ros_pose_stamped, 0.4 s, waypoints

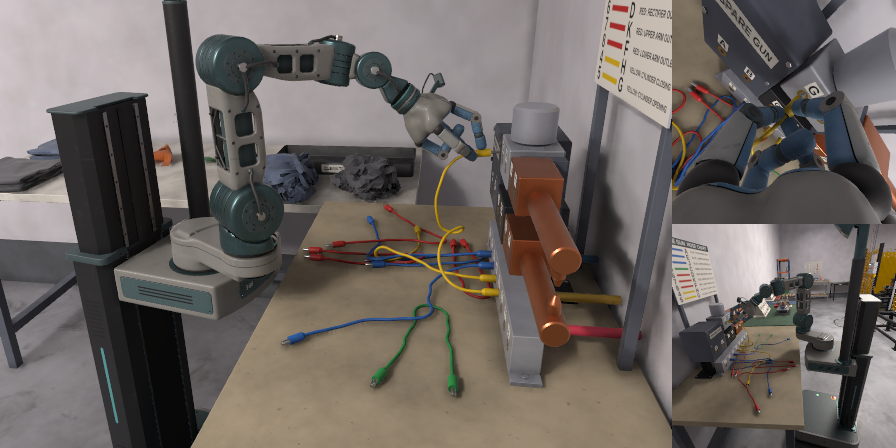R 587 201 281, 72 26 -65, 34 -94 0, 0, tips 0 -12 159, 27 0 157, 0 7 156, 23 0 98. Base. Camera 758 -962 601, -35 86 -38, 93 36 -2
pose: {position: {x: 0.5869, y: 0.2007, z: 0.2806}, orientation: {x: -0.894, y: -0.156, z: -0.413, w: 0.072}}
gripper: {position: 0.0000}
thumb: {thumb_x: 0.0000, thumb_y: -0.0117, thumb_z: 0.1594}
index: {index_x: 0.0268, index_y: 0.0000, index_z: 0.1567}
middle: {middle_x: 0.0000, middle_y: 0.0067, middle_z: 0.1558}
ring: {ring_x: 0.0234, ring_y: 0.0000, ring_z: 0.0983}
base: {forward: 0.0000, left: 0.0000, turn_left: 0.000}

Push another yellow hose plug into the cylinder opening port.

pose: {position: {x: 0.5940, y: 0.1981, z: 0.2694}, orientation: {x: -0.895, y: -0.156, z: -0.413, w: 0.071}}
thumb: {thumb_x: 0.0000, thumb_y: 0.0008, thumb_z: 0.1526}
index: {index_x: 0.0260, index_y: 0.0000, index_z: 0.1566}
middle: {middle_x: 0.0000, middle_y: -0.0084, middle_z: 0.1465}
ring: {ring_x: 0.0235, ring_y: 0.0000, ring_z: 0.0990}
